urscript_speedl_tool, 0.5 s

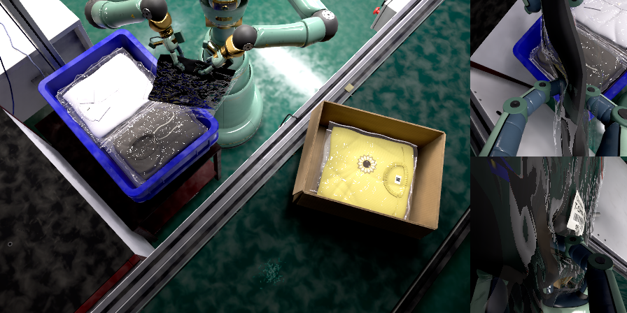R -118 866 572, 36 83 -43, 15 40 90, 0, tips 0 -7 96, 0 3 95. L -71 892 565, -72 65 -23, 5 38 92, 1, tips 0 20 96, 0 8 94. Camera 1486, 3 94 33, 100 -4 0

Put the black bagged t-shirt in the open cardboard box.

speedl(in_tool([0.000, 0.000, 0.000, 0.00, 0.00, 0.00]), a=5) # right
rq_move(255) # right
set_thumb([0.000, 0.000, 0.000]) # right
set_index([0.000, 0.000, 0.000]) # right
speedl(in_tool([0.000, 0.000, 0.000, 0.00, 0.00, 0.00]), a=5) # left
rq_move(255) # left
set_thumb([0.000, -0.002, -0.002]) # left
set_index([0.000, 0.000, 0.000]) # left
